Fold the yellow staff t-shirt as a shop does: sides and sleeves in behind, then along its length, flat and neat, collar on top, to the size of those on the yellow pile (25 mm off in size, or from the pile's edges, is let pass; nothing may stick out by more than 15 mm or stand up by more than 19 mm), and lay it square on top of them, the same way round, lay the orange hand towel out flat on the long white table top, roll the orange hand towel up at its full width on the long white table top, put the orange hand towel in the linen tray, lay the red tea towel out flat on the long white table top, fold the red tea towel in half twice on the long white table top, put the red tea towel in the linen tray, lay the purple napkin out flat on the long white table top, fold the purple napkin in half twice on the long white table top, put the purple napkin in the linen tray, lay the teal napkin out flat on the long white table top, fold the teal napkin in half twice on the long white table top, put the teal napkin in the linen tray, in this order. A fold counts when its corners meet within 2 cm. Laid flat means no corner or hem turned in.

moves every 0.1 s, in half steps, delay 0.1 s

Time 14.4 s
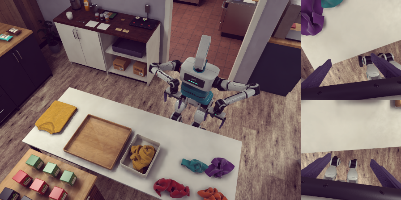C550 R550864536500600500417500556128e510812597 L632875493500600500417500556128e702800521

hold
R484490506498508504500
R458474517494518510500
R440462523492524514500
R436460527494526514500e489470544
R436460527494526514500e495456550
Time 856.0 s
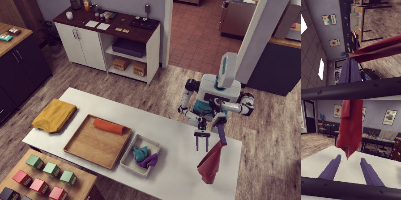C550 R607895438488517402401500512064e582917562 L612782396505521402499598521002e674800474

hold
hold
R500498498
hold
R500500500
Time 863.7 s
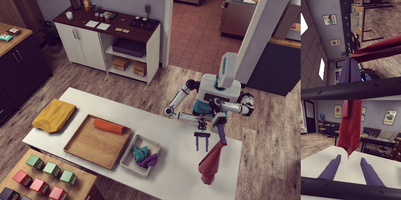C550 R607894438488517402401500512064e544883530 L612782396505520402499598520002e674801474

hold
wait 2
R490490498498488500503 L504500508
R480480498496474500496 L510500514
R474476500496470500500 L512498518
R476476502496470500491e435444555 L512500516
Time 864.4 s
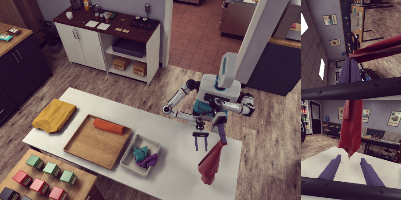C550 R604892438500515401400500500067e534876538 L613782398505520402499598520002e677800472

R478476500496470500500 L512500516
R476478500498470500500 L512500514
R476478502498470498500 L510500516
R478476504496468498496 L510500516
R478476504494468500500 L512498516
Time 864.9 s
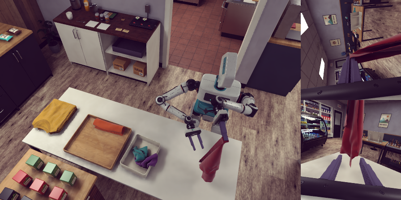C550 R598885438528512405404501472054e522864553 L616782402505520402499598520002e680800471

R478478504496470500500 L512498514
R484480498498470498500 L510500514
R492480492498470498496 L510500516
R496482490498470500500 L510500516
R496480490500470500500 L512500516
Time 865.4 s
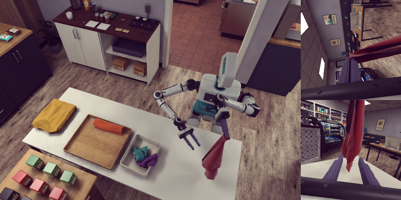C550 R594879438554509417416500445050e521865559 L619782407505520402499598520002e684799470

R496480490500470498500 L510498516
R496480490498472498497 L510498514
R496482492498472498500 L512500514
R494478492498470500500 L512500514
R494478492498470500500 L510500516
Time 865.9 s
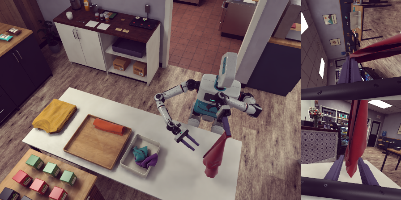C550 R592874435575508435434500424047e523867551 L622782411505520402499598520002e687799469

R494480492498474498500 L508500514
R498488496500484498500 L506500508
R500496498500494500503
hold
hold
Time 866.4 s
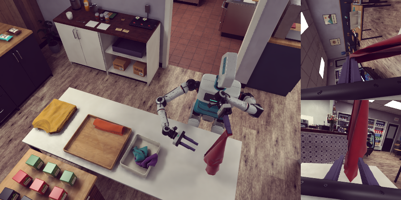C550 R591871434585506448448500415047e526866544 L624782413505520402499598520002e688798469

hold
R500500500500500500497
hold
hold
hold
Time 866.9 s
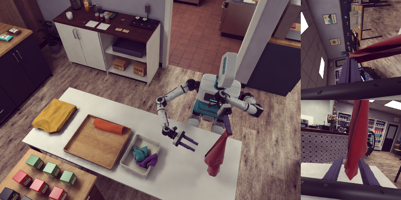C550 R591871434585506448448500415045e526866544 L624782413505520402499598520002e688798469

hold
hold
hold
hold
hold
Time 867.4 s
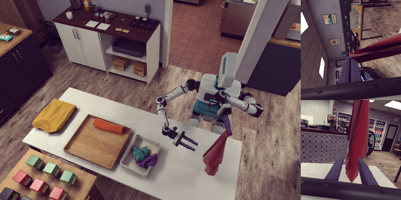C550 R591871434585506448448500415045e526866544 L624782413505520402499598520002e688798469

hold
hold
hold
hold
hold
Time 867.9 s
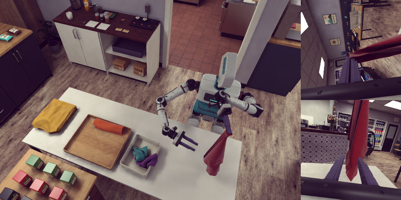C550 R591871434585506448448500415045e526866544 L624782413505520402499598520002e688798469

hold
hold
R518534492498492496492
R534568483496482494483
R542582477496476492500
R540574477498478492500
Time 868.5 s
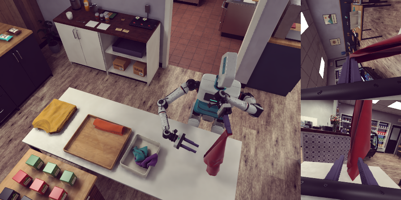C550 R595880431590503456456499410045e535873534 L624782413505520402499598520002e688798469

R538548483498488496500
R534520485
R530506486
R530506486
R528502488502500500500
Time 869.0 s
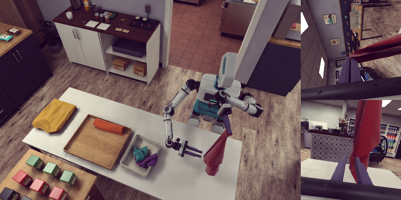C550 R605889427593499463463499407028e544876525 L624782413505520402499598520002e688798469

R526500490502500500503
R526500490
R526500492
R516500494
R504500498500500500496
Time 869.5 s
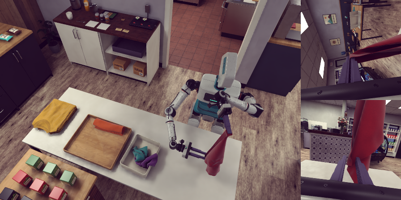C550 R612889424593500463463500407031e546877523 L624782413505520402499598520002e688798469

hold
hold
R500500500500500500506
hold
hold
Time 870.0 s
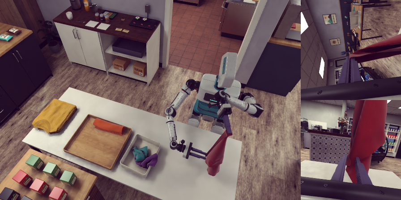C550 R612889424593500463463500407027e546876523 L624782413505520402499598520002e688798469

hold
hold
hold
hold
hold
hold
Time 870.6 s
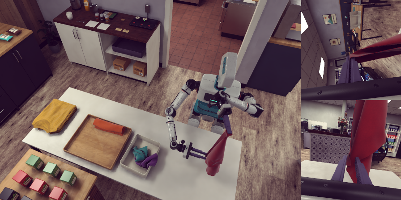C550 R612889424593500463463500407027e546876523 L624782413505520402499598520002e688798469

hold
hold
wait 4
R510502496
R516504494500500500491
R512504492
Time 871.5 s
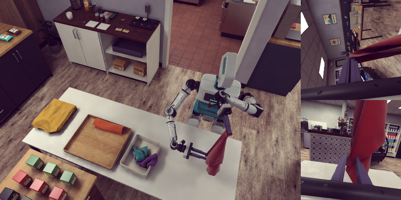C550 R614890423593500463463500407027e548877522 L624782413505520402499598520002e688798469

R502502492500500500483
R498500494
R496500494500500500495
R498500492500500500495
R498500492
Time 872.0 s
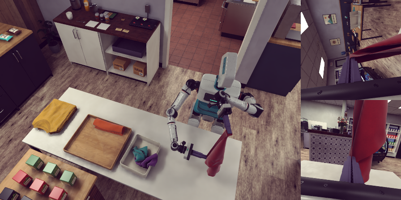C550 R614890421593500463463500407002e550876520 L624782413505520402499598520002e688798469

hold
hold
hold
R496498502
R476484520
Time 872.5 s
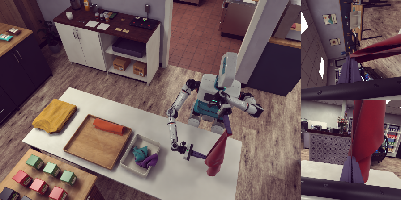C550 R614890421593500463463500407002e550876519 L624782413505520402499598520002e688798469

R455470539
R445464547
R449466545
R468480527
R490494508
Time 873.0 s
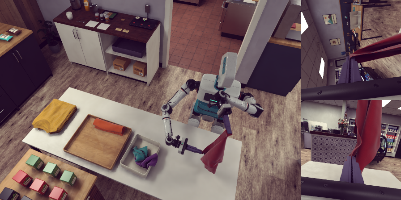C550 R602882431593500463463500407002e537874531 L624782413505520402499598520002e688798469

hold
hold
hold
hold
hold
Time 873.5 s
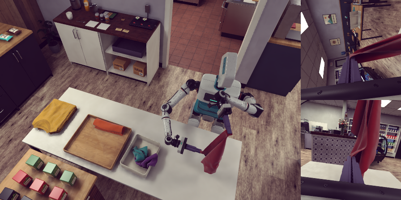C550 R602882431593500463463500407002e538874530 L624782413505520402499598520002e688798469

hold
hold
hold
hold
hold
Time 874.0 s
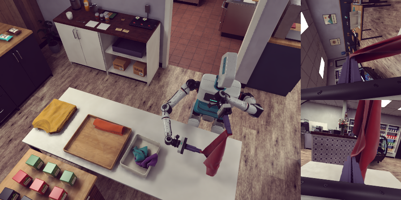C550 R602882431593500463463500407002e538874530 L624782413505520402499598520002e688798469

hold
hold
hold
hold
hold
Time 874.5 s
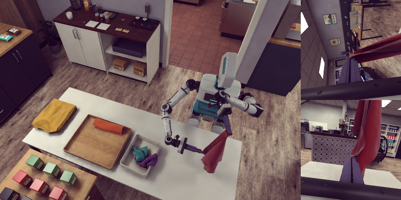C550 R602882431593500463463500407002e538874530 L624782413505520402499598520002e688798469

hold
hold
hold
R500492500 L500494500e502488504
R500478500e500486504 L500480500e502474504
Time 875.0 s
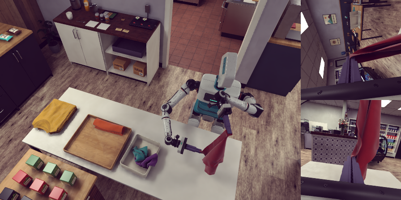C550 R602881431593500463463500407002e537873530 L624782413506520402499598520002e688797470

R500462502e500470504 L500462502e500464502
R502454502e498458502 L500450502e498456502
R500450500e498456502 L500450500e498454502
R500454498e498458500 L500454500e500456502
R498462498e500462500 L500462500e500462500
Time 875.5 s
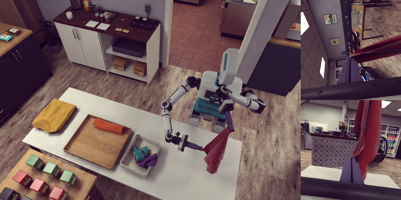C550 R602869431593500463463500407002e537863531 L624769413506520402499598520002e688786470

R498472500e502466500 L500472500e502468496
R500486500e504478502 L500486500e502478494
Re502492502
hold
R500498500
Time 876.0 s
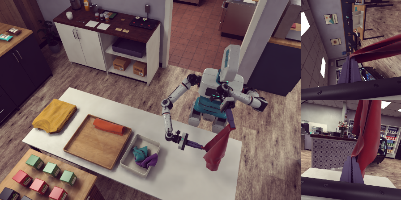C550 R602866431593500463463500407002e538858531 L624766413505520402499598520002e688781470

hold
hold
hold
hold
hold
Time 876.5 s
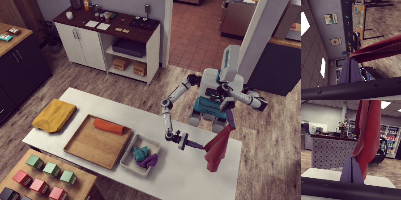C550 R602865431593500463463500407002e538858531 L624766413505520402499598520002e688781470

hold
hold
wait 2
R476494500496508514500 L502520490502504500500
R452486501494514528500 L504540482506508500500
R442482501495516532500 L504546478506510500500
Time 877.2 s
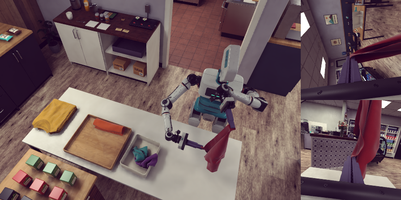C550 R598864431591506459460496409002e533854534 L624769412504521402500598521002e690784467

R442484501495518532500 L504546478506510500500
R440482501495518532500 L506548478506510500500
R440482501495516530500 L506548480508510500500
R440482499495516530500 L506546480508510500500
R440484501495516532500 L504546480506510500500
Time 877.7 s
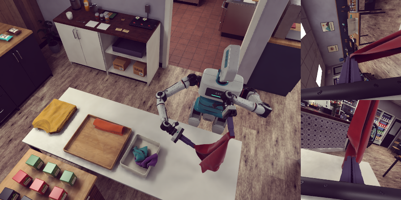C550 R582860431578529445449477417002e523842544 L625781406494527404502596527002e698792461

R440482501495516532500 L504548480506510500500
R440480501495516532500 L506546480506510500500e532524487
R440482501495516532500 L506546480506510500500e532522489
R440482501495516532500 L504548480506510500500
R448482497497516530500 L502546482506508498500
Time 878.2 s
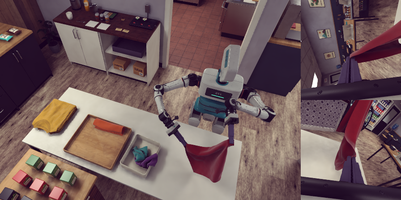C550 R565855432557546432447457427002e519830553 L627794400485532407505595532002e707799458

R458482491496516528500 L502544482506506498500
R464482489494516528500 L502544484506506500500
R464480489495516530500 L502544484504508500500
R462480491497516530500 L502544484504508498500
R462480491496514528500 L502544484504508498500
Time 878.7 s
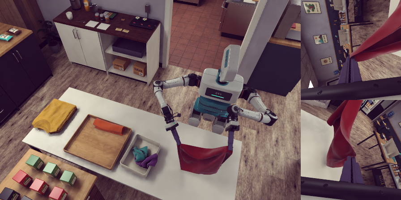C550 R553850429531556423451440437002e518822554 L627807395479537409509593536002e712807456

R464480489494514528500 L500544484504506500500
R462480489494516528500 L502544484504506500500
R464480491495516530500 L502542484506506498500
R464478491495516530500 L502542484506508498500
R464478491496516528500 L502542486504508500500e518516500
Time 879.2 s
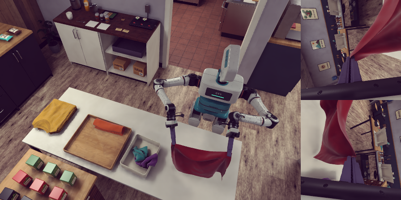C550 R543844427504557418462425446002e519817553 L627819391474541413513591539002e716813455

R462476491496516528500 L502544486504506500500
R462476493495516530500 L502544484504506500500
R462476493495514530500 L502546484506508498500
R462476493494514528500 L502542484504508498500
R466476493494514526500 L502540486504506500500
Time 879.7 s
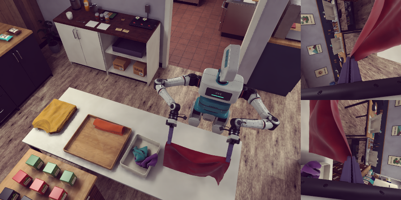C550 R532838424477551417477414454002e520814549 L628831387469545416517589542002e720819455

R480484496496510518500 L500524492
hold
hold
hold
hold
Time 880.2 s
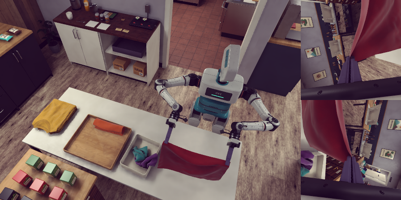C550 R528835424467546417483411457002e521814548 L628835385467546418517589543002e721820455

hold
hold
L500500500
hold
hold
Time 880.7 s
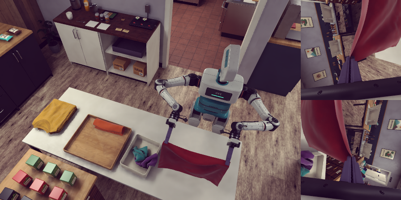C550 R529835424467546417483411457002e521814547 L628835385467546418517589543002e721820455

hold
hold
hold
hold
hold
